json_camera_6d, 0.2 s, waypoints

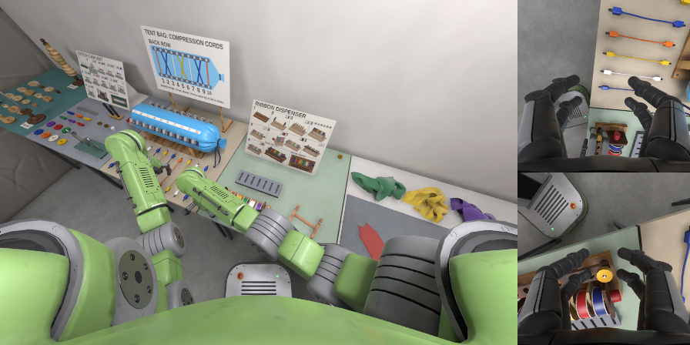R -220 163 777, 0 54 84, -79 -52 33, 40, tips 18 -28 147, 18 28 147, -18 28 146, -18 -28 146. L -420 34 727, -13 45 88, 28 -84 47, 69, tips 18 43 147, 18 -43 147, -18 -43 147, -18 43 147. Base. Head 0 57. Camera 808, 0 -54 -84
{"right": {"position": [-0.220, 0.163, 0.777], "rotation": [-0.619, 0.659, -0.427, -0.785, -0.521, 0.334], "gripper": 0.040, "thumb": [0.018, -0.028, 0.147], "index": [0.018, 0.028, 0.147], "middle": [-0.018, 0.028, 0.146], "ring": [-0.018, -0.028, 0.146]}, "left": {"position": [-0.420, 0.034, 0.727], "rotation": [-0.952, -0.306, 0.016, 0.278, -0.839, 0.468], "gripper": 0.069, "thumb": [0.018, 0.043, 0.147], "index": [0.018, -0.043, 0.147], "middle": [-0.018, -0.043, 0.147], "ring": [-0.018, 0.043, 0.147]}, "base": [0.000, 0.000, 0.000], "head": [0.002, 0.999]}

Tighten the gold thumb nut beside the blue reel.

{"right": {"position": [-0.215, 0.163, 0.778], "rotation": [-0.403, 0.768, -0.498, -0.915, -0.338, 0.219], "gripper": 0.040, "thumb": [0.018, -0.028, 0.147], "index": [0.018, 0.028, 0.147], "middle": [-0.018, 0.028, 0.146], "ring": [-0.018, -0.027, 0.146]}, "left": {"position": [-0.420, 0.034, 0.728], "rotation": [-0.954, -0.298, 0.018, 0.271, -0.842, 0.466], "gripper": 0.070, "thumb": [0.018, 0.042, 0.147], "index": [0.018, -0.042, 0.147], "middle": [-0.018, -0.042, 0.147], "ring": [-0.018, 0.042, 0.147]}, "base": [0.000, 0.000, 0.000], "head": [-0.001, 0.999]}
